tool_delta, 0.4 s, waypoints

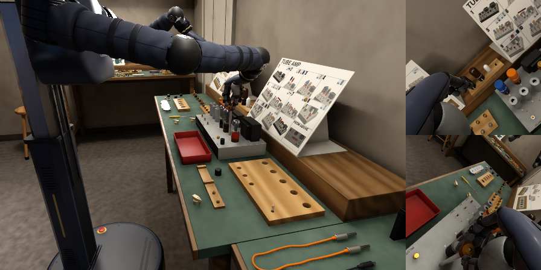R 108 269 956, -5 99 10, -45 -11 89, 21, tips 15 28 124, 24 64 126, 6 64 126, -10 40 66, -21 39 59. L -16 137 1248, 0 100 0, -100 0 -6, 96, tips 15 12 123, 21 -106 124, 4 -106 125, -13 -107 122, -28 -104 102. Base. Camera 450, 0 38 92, 100 0 0

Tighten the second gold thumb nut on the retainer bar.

R501499499501500500479t500505500i500491500m500496500r500500499l499500500 L502501499500500500500 B500500500
